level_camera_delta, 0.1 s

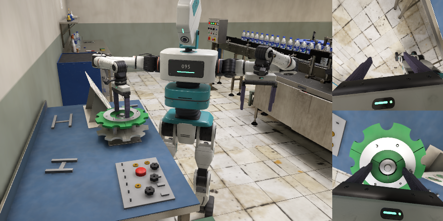R -240 546 1330, -1 100 0, -60 -1 80, 112. L 430 439 1147, 0 100 0, -99 0 15, 118. Base. Camera 699, 0 37 93, 100 -1 0

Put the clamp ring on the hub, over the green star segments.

R500504500500500500509 L500500500 B500500500
